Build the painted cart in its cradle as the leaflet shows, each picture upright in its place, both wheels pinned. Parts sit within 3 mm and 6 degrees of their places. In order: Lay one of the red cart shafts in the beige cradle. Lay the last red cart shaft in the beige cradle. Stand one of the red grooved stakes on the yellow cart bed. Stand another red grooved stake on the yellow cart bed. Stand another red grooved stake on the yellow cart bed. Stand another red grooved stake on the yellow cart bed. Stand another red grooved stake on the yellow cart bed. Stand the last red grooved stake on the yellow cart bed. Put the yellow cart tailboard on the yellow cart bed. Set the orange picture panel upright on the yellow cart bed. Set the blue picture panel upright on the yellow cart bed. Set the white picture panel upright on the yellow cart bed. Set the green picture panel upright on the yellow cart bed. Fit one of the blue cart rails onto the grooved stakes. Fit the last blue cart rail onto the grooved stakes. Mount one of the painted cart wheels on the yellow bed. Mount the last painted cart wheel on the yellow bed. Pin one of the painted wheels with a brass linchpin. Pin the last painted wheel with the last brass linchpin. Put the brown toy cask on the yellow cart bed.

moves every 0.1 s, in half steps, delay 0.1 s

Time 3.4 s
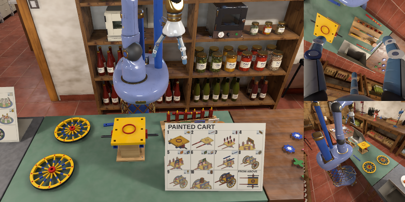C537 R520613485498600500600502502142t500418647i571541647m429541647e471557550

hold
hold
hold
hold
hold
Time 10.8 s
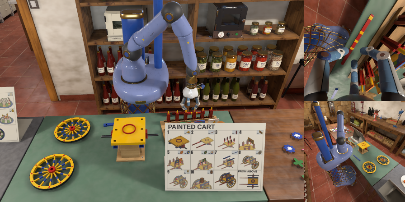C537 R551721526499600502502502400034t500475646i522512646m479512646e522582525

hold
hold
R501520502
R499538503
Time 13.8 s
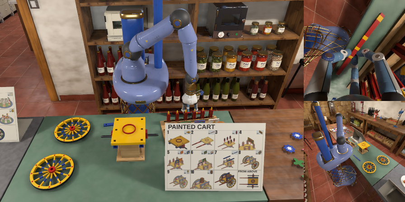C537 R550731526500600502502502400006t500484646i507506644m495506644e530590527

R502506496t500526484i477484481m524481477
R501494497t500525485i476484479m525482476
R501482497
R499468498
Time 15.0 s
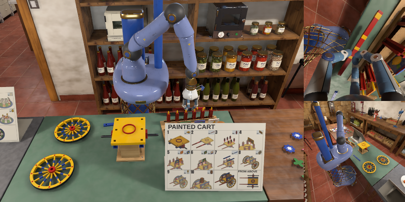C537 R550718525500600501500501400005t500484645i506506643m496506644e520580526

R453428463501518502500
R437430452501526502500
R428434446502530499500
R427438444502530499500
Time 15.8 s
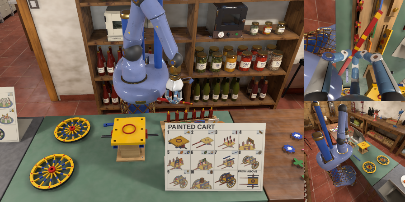C537 R522692504502600502462502408004t500484645i506505643m496506644e484561530

R433454431501532502500
R429460429501532502500
R424464425501532502500
R428472423501532502500
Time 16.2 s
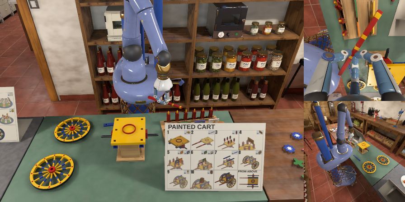C537 R506683490502600503441504419004t500484645i506505643m496506644e476559534

R433478417499532503500
R436484410499532503500
R437486407500530500500
R437490407500530500500
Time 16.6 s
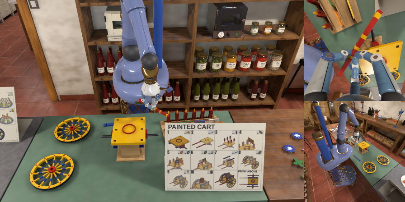C537 R492679472503600503424504435004t500484645i506505643m496506644e472561528

R438496409499530503500e479522444
R442502407499530503500e481526439
R442504404498528501500
R446508402498528501500
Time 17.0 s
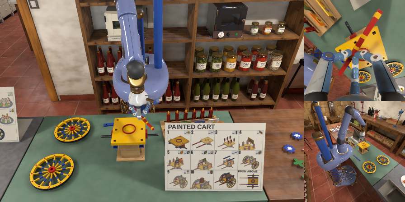C537 R478678453503600503412504453004t500484645i506505643m496506644e468566515

R448512403498528501500
R453516402498528501500
R455518403498526501500
R455520403498526501500
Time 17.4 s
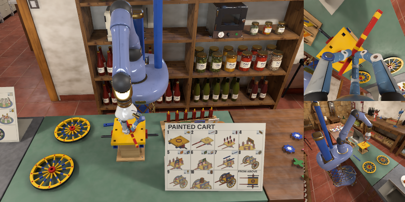C537 R467681433504600503404504471004t500484645i506505643m496506644e465576500

R455522403498526501500
R455522403498526501500
R458526406498526501500
R463540422498524501500
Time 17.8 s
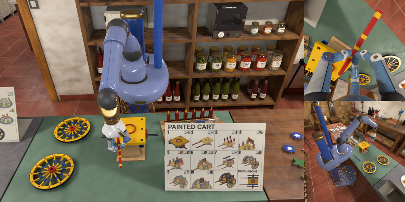C537 R457686413504600503401504490004t500484645i506505643m496506644e462592486

R468554442498522501500
R480560475498514501500
R490554504
R499534513
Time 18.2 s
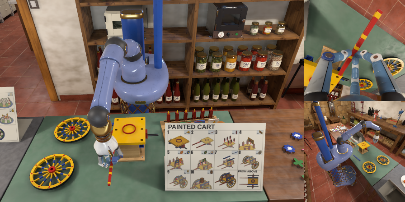C537 R452698407504600503400504501004t500484645i506505643m496506644e460603479

hold
hold
hold
R501504502497502499500
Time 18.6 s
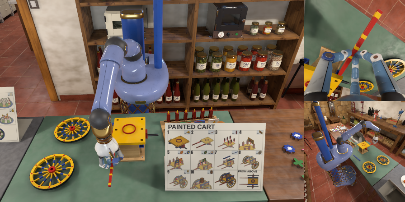C537 R452699407504600502400504501004t500484645i506505643m496506644e460603480

R502506503
R500506504
R500504507
R499504506
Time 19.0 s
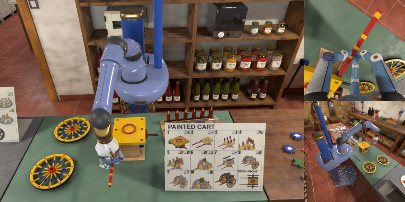C537 R452700408504600501400504502004t500484645i506505643m496506644e460602480

R499502506
R499502506
R499502506
hold
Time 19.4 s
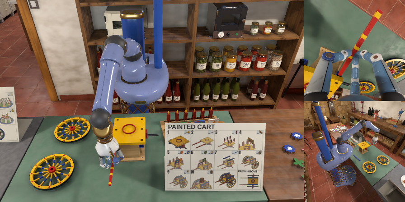C537 R452701409504600501400504502004t500484645i506505643m496506644e460601480

R500500504
R500500504
R499500506
R500498507
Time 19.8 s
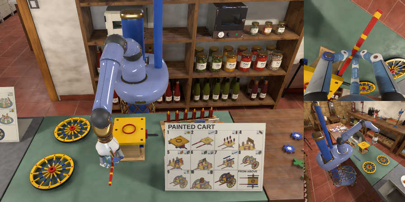C537 R452701410504600501400504502004t500484645i506505643m496506644e460600481

hold
hold
R501500502
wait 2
R499498510
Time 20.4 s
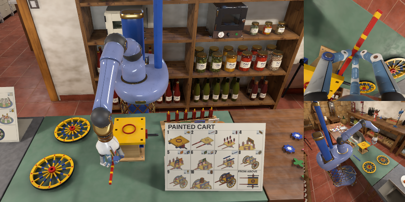C537 R452701411504600501400504502004t500484645i506505643m496506644e460600481

R498498520499500498500
R498496530
R498498534e491472520
R500498533
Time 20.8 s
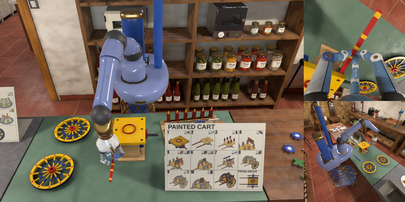C537 R452701416505600500400505502004t500484645i506505643m496506644e459594485

R499498532
R498498527
R498500520
hold
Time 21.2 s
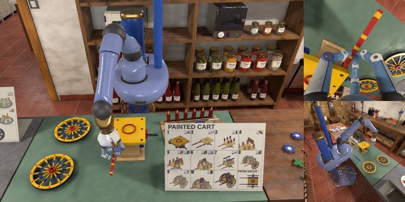C537 R452700422505600500400505502004t500484645i506505643m496506644e458590488

hold
hold
Rt500513494i487491491m514490490
Rt500499500i499500500m501500500
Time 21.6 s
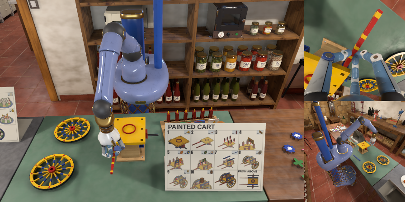C537 R452701422505600501400505502004t500484645i506505643m496506644e458590488

Ri501500500m499500500
Rt500499500i501501500m499501500
Rt500499499i501501499m499501499
Rt500498499i502501499m498501499
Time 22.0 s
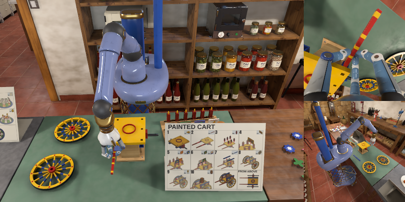C537 R452701422505600501400505502010t500481646i509507644m494507645e458590488

Rt500492500i509504501m488505501
Rt500491501i511505502m486505502
Rt500494501i510504503
Rt500500501i506503502m493502501
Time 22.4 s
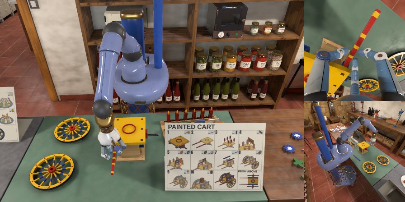C537 R452701422505600501400505502030t500473646i518511645m482512646e458590488

R504486502
R510460508500496500500i502501500
R528444522500488500500m499500500
R554446541500476500500i501500500
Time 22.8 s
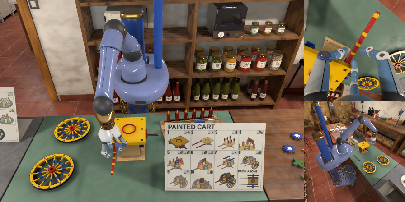C537 R455694424505600501400505498033t500475647i521512646m479512646e460586491

R572450554498468501500
R579452562500464500500
R579454562501462502500
R584456558501462502500
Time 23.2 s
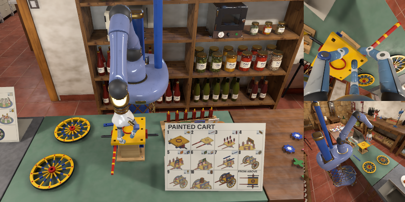C537 R471684436503600500404503473034t500475647i521512646m479512646e466574503

R589460555500462500500
R587464552502462499500
R588470546502460499500
R595478539502460499500
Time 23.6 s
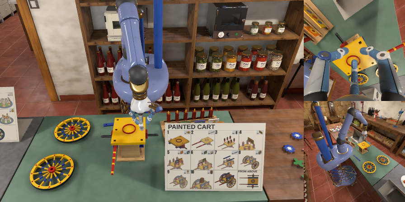C537 R490676446503600501416503447034t500475647i521512646m479512646e472568512

R601486536501462502500
R599492534500462500500
R600500532500462500500e523506495
R601508526500462500500
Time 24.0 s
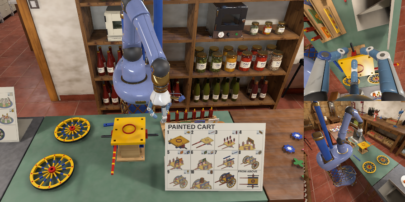C537 R511674453502600501434502425034t500475647i521512646m479512646e478568514

R606516518500462500500
R609524512500462500500
R606530504500462500500
R603532499499462498500
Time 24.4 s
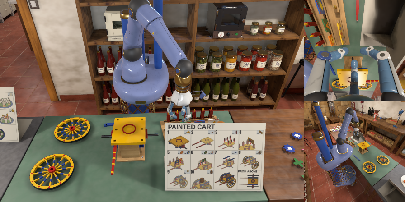C537 R534679455500600502458502409034t500475647i521512646m479512646e488574507

R601538496499464498500
R599544497499464498500
R594548495499466498500
R591550495499468498500
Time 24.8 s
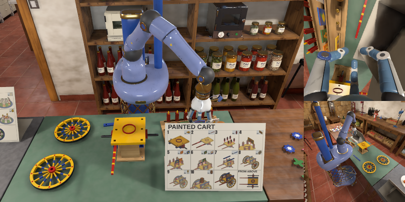C537 R555688454500600502483502401034t500475647i521512646m479512646e500586498

R586562493499470498500
R577578492499474498500
R560592491499482498500
R536600494497488499500
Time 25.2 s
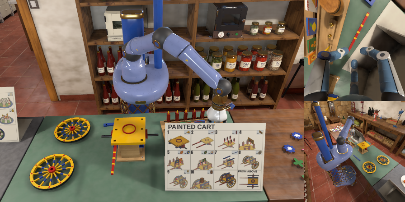C537 R571704452499600503502503400034t500475647i521512646m479512646e513604493

R515594498
R502578499
R497552499
R497524499499500498500
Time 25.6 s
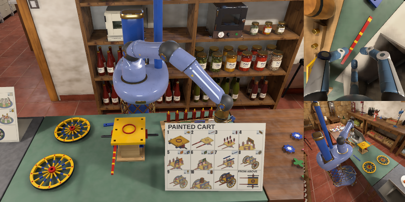C537 R573721451499600502504502400034t500475647i521512646m479512646e517614491

hold
hold
hold
R498518501
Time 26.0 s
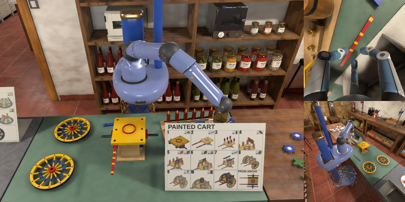C537 R573721451499600501505501400034t500475647i521512646m479512646e517614490

R496538500
R497542499e501528490
R500532500
R500522500
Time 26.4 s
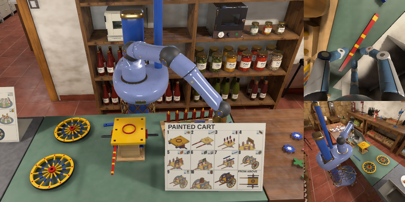C537 R573729451499600502504502400034t500475647i521512646m479512646e518620489

R500516500
R500508500
hold
hold
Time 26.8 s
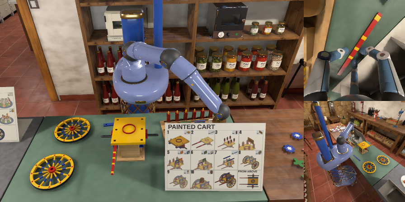C537 R573731451499600501504501400033t500475647i521512646m479512646e518621489

hold
Rt500503500i498499501m501499501
Rt500505500i496498501m503498501
Rt500505500i496498500m504498500
R498500501t500505500i495497500m505497500
Rt500505500i495497500m505497500
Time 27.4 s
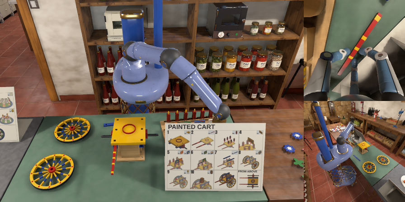C537 R573731452499600501504501400023t500481647i517510647m483510647e518621489

Rt500505500i495497500m505497500
Rt500505500i495497500m505497500
Rt500501500i495497500m505497500
Rt500500499i499499499m506497499
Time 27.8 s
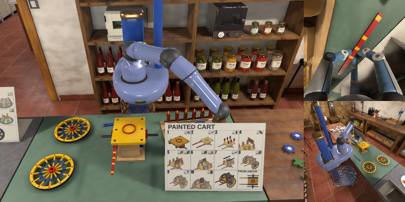C537 R573731452499600501504501400016t500484648i513508648m487508648e518621489

R499502498m506496499
Rt500513494i487492492m512492492
R500504500t500523489i475485483m523486483
R501504502t500530482i468481474m529482473
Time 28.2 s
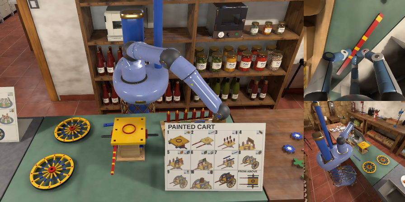C537 R573731451499600501504501400005t500485646i506506644m495506644e518621489

R500506500i474482477m525482476
hold
R501506497t500527483m525482476
hold
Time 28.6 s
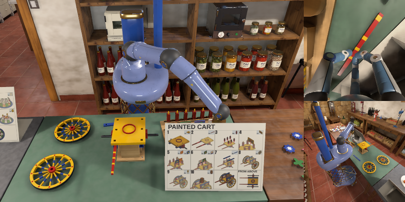C537 R573731452499600502505502400005t500486646i505507644m495507644e518621489

R500494500
R500480500
R499466498
R499462498
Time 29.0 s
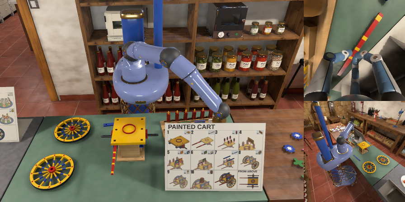C537 R573727451499600501504501400005t500486646i505507644m495507644e517618489

R500474500
R498490501
hold
hold
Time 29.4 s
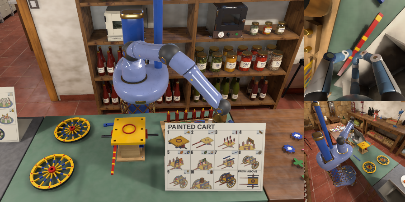C537 R572724451499600501504501400005t500486646i505507644m495507644e517616489

R502472499
R498442501500502500500
R484420508500506500500
R465416515500510500500
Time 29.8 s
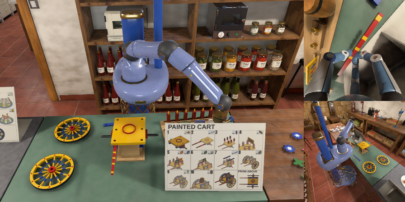C537 R570712452500600501502501400005t500486646i505507644m495507644e514608491

R439428524502518499500
R417444529502524499500
R404458535501528502500
R400468539501528502500e438426529
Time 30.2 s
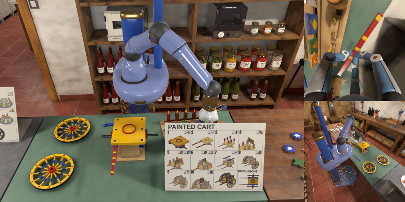C537 R556701458501600501487501401005t500486646i505507644m495507644e503589497

R400472539503528501500
R398472533503530501500
R399470528503532501500
R401468519502534499500
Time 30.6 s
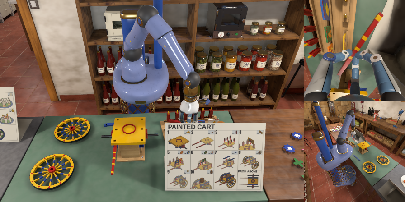C537 R532694467502600501463501407005t500486646i505507644m495507644e491576505

R398466510502536499500
R395468502501538502500
R402474491501538502500
R413478479503538501500
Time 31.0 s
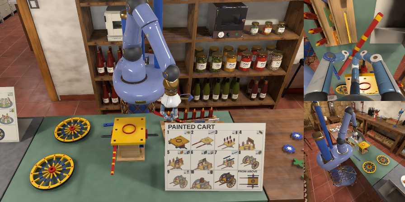C537 R511688467503600500439502421005t500486646i505507644m495507644e480567514

R421482465503538501500
R430486452502538499500
R437488441500538500500
R445488431500538500500
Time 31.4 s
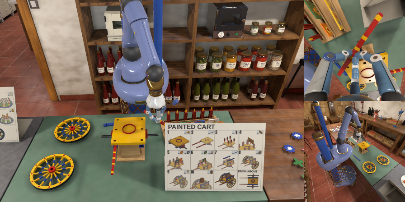C537 R498685458504600500422503438005t500486646i505507644m495507644e474567514

R455490417500538500500
R461492404500536500500
R468496397500534500500
R475498393499534498500e494548438
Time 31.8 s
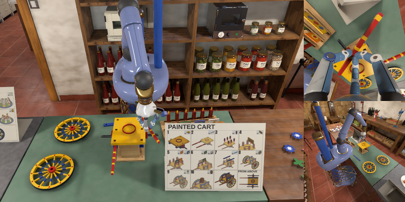C537 R489684439504600500408504461005t500486646i505507643m495507644e473573504

R483498390499532498500e495556435
R485498389499530498500
R486502395498528501500
R487512404498528501500
